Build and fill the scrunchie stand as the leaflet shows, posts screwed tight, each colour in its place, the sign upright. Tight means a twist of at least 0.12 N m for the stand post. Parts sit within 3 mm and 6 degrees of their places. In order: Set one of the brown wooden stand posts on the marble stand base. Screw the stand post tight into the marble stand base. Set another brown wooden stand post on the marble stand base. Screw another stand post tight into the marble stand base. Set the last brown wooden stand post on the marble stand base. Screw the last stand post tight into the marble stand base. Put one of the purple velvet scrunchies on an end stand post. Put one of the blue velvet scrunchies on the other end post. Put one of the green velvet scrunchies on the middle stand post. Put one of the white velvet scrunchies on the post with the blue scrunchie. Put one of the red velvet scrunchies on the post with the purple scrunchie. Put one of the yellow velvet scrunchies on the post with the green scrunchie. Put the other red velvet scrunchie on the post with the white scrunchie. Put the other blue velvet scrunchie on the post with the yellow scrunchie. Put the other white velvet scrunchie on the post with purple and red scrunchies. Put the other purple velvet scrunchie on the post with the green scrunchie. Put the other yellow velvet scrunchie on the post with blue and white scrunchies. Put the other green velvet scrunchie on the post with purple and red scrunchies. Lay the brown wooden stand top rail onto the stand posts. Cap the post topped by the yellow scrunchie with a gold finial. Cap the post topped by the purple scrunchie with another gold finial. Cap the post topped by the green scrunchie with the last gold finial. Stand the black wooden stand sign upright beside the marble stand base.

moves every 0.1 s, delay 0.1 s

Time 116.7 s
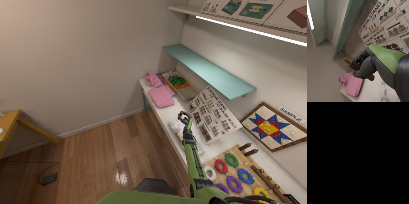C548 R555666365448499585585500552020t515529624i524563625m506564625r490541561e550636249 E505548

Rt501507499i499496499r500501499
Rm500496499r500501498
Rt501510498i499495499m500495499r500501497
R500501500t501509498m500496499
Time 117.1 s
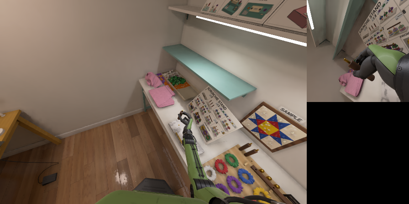C548 R555666365448499585585500552019t515529624i523563625m506563625r490542560e550636249 E505548

R501504500t501507498i500497499m500497499r500501498
R502508499499500499500t501505499i500498499m500498499
R503514499498500499500t500504499r500500501
R504519498497500499500t500503499m500499499r500499502
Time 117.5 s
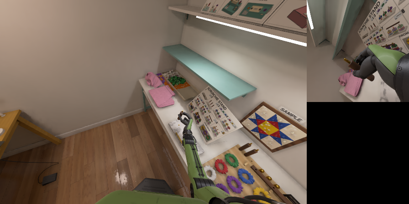C548 R555668365448501585585500552019t516529624i524563625m506563625r490543558e550635250 E505548

R504520497497501499500i500498500r500499503
R504520496497501499500r500499503
R505520497497501499500t501507498i500497499m500497499r500500501
R504517497497501499500i499496499r500500499
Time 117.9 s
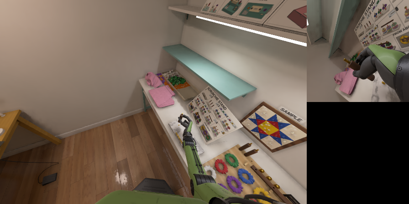C548 R557677364449505586586501551020t515529624i524563626m506564625r490541561e551634254 E505548

R503512498498500499500r500501498
R501507499t501508499i499496499m500496499r500501497
R500502500499500500500i499495499
R500500500t501509498r500501497
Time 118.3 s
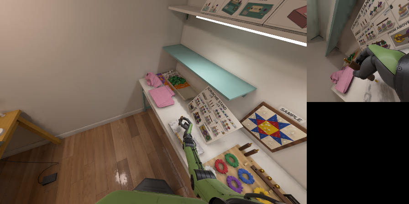C548 R558681363449507586586502551019t515530624i523563625m507563625r490542559e551633257 E505548

Rt501507498i500497499
Rt500505498m500498499r500500499
R500502500t500503499i500498499r500499502
R500507500m500499500r500499503e500507501
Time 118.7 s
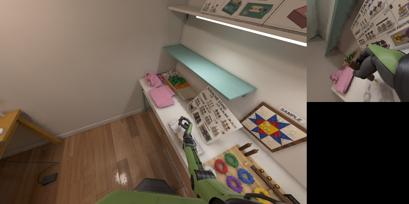C548 R558682363449508586586502551019t515529624i524563625m507563625r490543557e551633257 E505548

R500512501t501505499m500498499r500499504e500514500
R500514500t501508498i499497499m499497499r500499502e500516499
R500508500r500500499
Ri500496499
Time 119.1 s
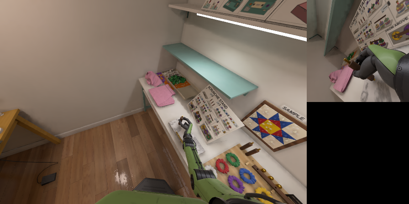C548 R558682363449508586586502551019t516529624i523563625m506563625r490541560e551633257 E505548

Rt500509498i500495499m500496499r500501498
Rt500510498m500495499r500501498
Rr500501498
Rt500508499i499496499m500496499
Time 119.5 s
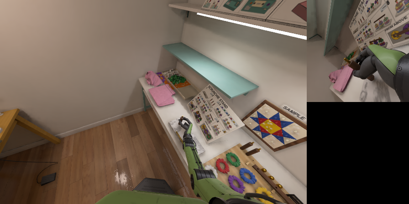C548 R558682363449508586586502551018t516530624i524563625m506563626r490542558e552633257 E505548

Rt500506499i499497499m500497499
R499502501t499504499i499498499m500498499r500500501
R499503501t499503499r500499502
R499504501i500498500m500499499r500499503
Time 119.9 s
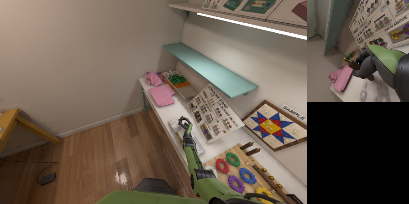C548 R558682364449508586586502551019t516529625i523563625m506563626r490543557e551633258 E505548

Ri500499500r500499503
Rt500498501i501502501m500501501r500497505
Rr500498507
Rm500501500
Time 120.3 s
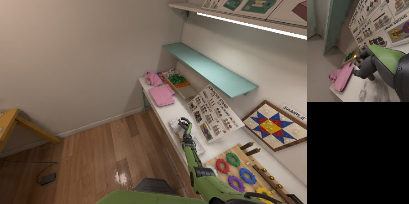C548 R558683364449508586586502551016t515531624i524562625m506563625r490540562e551632259 E505548

R500500501
hold
hold
hold
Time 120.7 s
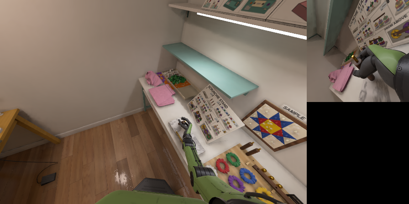C548 R558683364449508586586502551019t515530625i524563626m506563625r490540566e551632259 E505548

R499500501
R499500502
R499500503
R499500504
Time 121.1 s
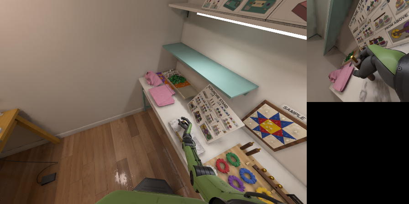C548 R558683365449508586586502551019t515530625i524563626m506563625r490540566e551632260 E505548

R499500503
R499499503e500501502
R499499503
R499500503
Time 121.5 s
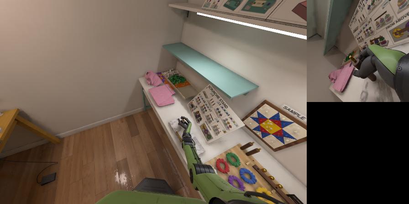C548 R557683366449508586586502551019t515530625i524563626m506563625r490540566e551631262 E505548

R500500502
R500500501
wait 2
R499500501
R499500502
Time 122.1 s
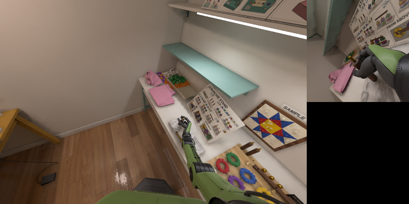C548 R557683366449508586586502551019t515530625i524563626m506563625r490540566e551631263 E505548

R499499503
R499500503
R499500503
R499500503
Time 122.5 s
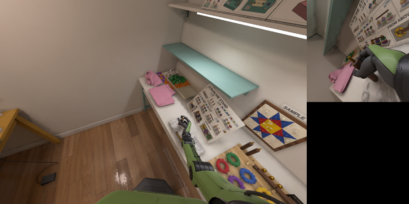C548 R557683368449508586586502551019t515530625i524563626m506563625r490540566e551630265 E505548

R498500503
R498500502
hold
hold
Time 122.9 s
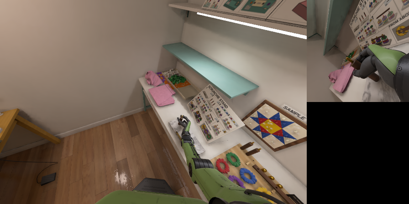C548 R556683369449508586586502551019t515530625i524563626m506563625r490540566e551629267 E505548

hold
R501500499t500493500i500508500m500508501
R501500498t500485500i500516500m500516501
R502500496t500482499i500518499m500518500
R503500495
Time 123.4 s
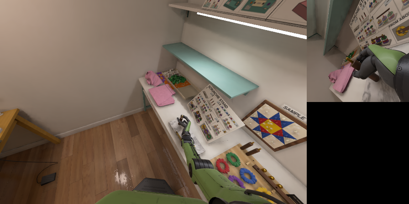C548 R557682368449508586586502551038t515521625i524574626m506574626r490540566e551630265 E505548

R504500494500500500500i500506500
R504500495m500502500
R503500496
R502500497
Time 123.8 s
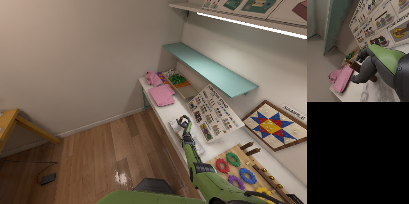C548 R558683366449508586586502551057t515511624i524583626m506583625r490540566e551631262 E505548

hold
R501500499
hold
hold
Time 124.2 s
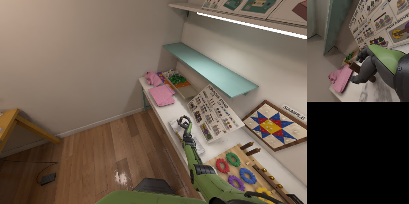C548 R559682365449508586586502551057t515511624i524583626m506583625r490540566e552632261 E505548

hold
R500495500e500496499
R500487500e500487499
R500479500e500481497
R499474499e500481493
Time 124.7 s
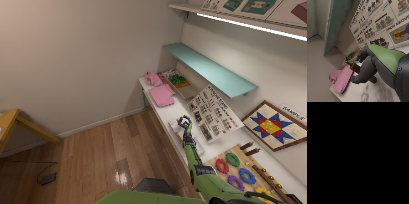C548 R559682365449508586586502551057t515511624i524583626m506583625r490540566e552631260 E505548

R499474499e500481493
R500476500e500479498
R500481500e500477504
R500488500e500478510
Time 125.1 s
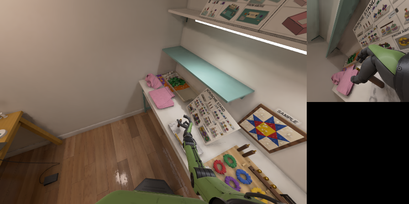C548 R559681365449508586586502551057t515511624i524583626m506583625r490540566e552631259 E505548

hold
hold
hold
hold
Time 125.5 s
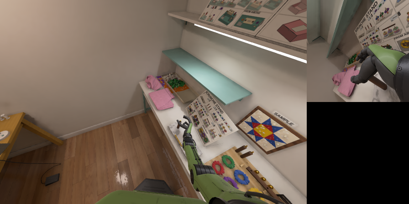C548 R559683365449508586586502551057t515511624i524583626m506583625r490540566e552632261 E505548

R500500500
R500497500500500501500t500503501i499499500m500499500
R500491499501500502500t501510500i499496500m500496500r500501498
R504484493502500503500t500504500i500499500m500499500r500501500
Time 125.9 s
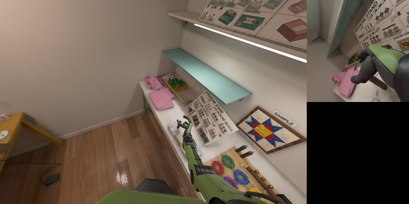C548 R559682365449507586586503551056t515512624i524582626m506582625r490540566e552633258 E505548

R511476484t500510499i500495499m500495499r500500498
R516477474500499500500t499496500i501500500m500500499r500500501
R518486465497499498500t500496500m500501500
R519497461494499495500i500502500m500502500r500500501
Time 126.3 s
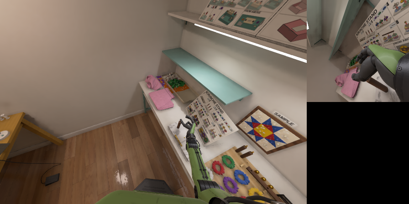C548 R564673357449506586586504551046t515518624i524579625m506579625r490540565e556636240 E505548

R519503461493498493500m500501501
R519506462492498491500
R520507462491497490500
R521506463491497488500
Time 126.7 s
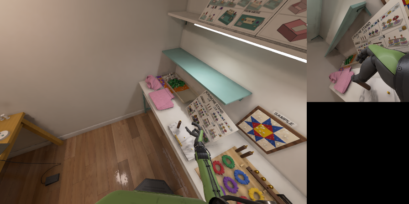C548 R572675340448522583585500553052t515514624i524580625m506581625r490540566e565635222 E505548

R521504466492496488500
R520503469492495488500
R518501471492495488500
R516500472492494487500
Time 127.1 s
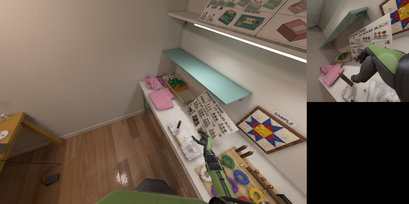C548 R580678326449541575581493559052t515514624i524580625m506581626r490540566e576629210 E505548

R515499473492494487500
R515499475493494488500
R515499477493493488500
R515499478492493488500
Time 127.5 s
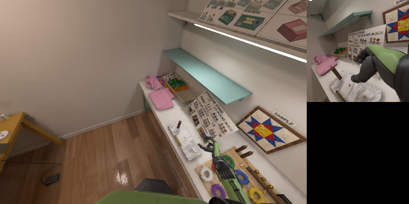C548 R587678314452559565573486567052t515514624i524580625m506581626r490540566e586620202 E505548

R514499478492493488500
R513499479493493489500
R513500480493492489500
R512499481493492488500
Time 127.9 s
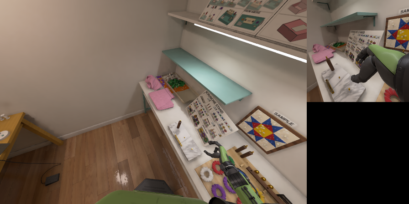C548 R593678305457573553563482576052t515514624i524580625m506581626r490540566e595611198 E505548

R511499482493492488500
R510498483493491489500
R510499483493491489500
R510499483492491489500
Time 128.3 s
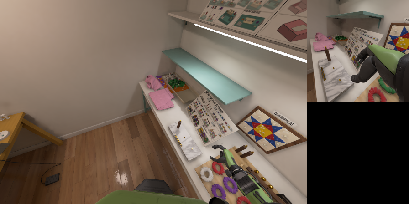C548 R598678297465585540549481585052t515514624i524580625m506581626r490540566e604601196 E505548

R510498484492491489500
R510498485493491490500
R510499486493490490500
R510499486493490490500
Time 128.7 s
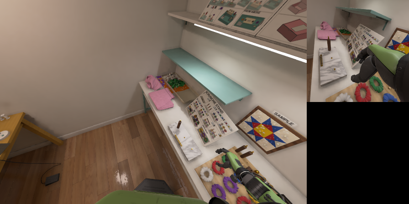C548 R603678289474593526534484592052t515514624i524580625m506581626r490540566e611592198 E505548

R510499486493490490500
R510498487493490490500
R510498488493490490500
R510499489493490490500
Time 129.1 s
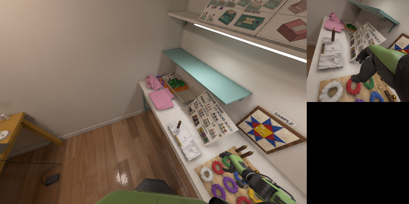C548 R608678283486598513518489598052t515514624i524580625m506581626r490540566e617582201 E505548

R511499489493489490500
R509499491494490492500
R506499493495493494500
R503500496
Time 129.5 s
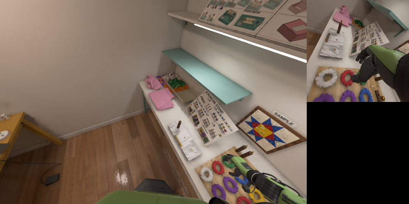C548 R612678279498600503502497600052t515514624i524580625m506581626r490540566e621575206 E505548

R501500499499499499500
hold
hold
B501500503
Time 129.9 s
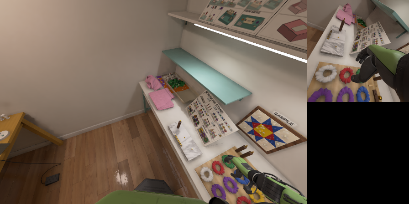C548 R613678278500600502501498600052t515514624i524580625m506581626r490540566e621575206 E505548

B506500512
B513500526
R499500503 B519501541
B525501554
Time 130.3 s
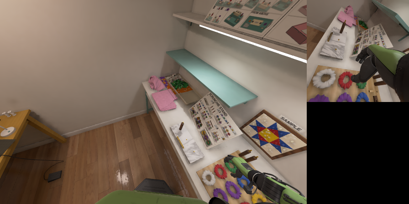C548 R613678278500600502501498600052t515514624i524580625m506581626r490540566e621575207 E505548

B530502563
R499499502 B534502569
B536502573
B536502574
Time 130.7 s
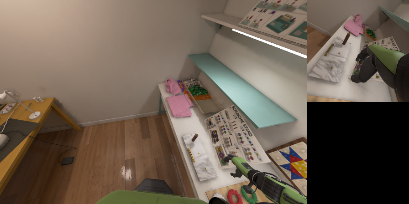C548 R612678278500600502501498600052t515514624i524580625m506581626r490540566e621575207 E505548

B535502574
B532502568
B529502560
B524501548
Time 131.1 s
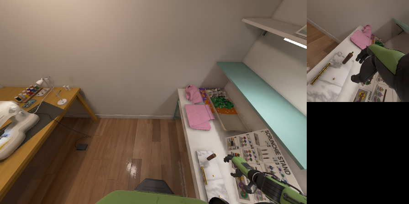C548 R612678278500600501501499600052t515514624i524580625m506581626r490540566e621574206 E505548

R499500498 B517501535
B510501521
R500500497
R501500497
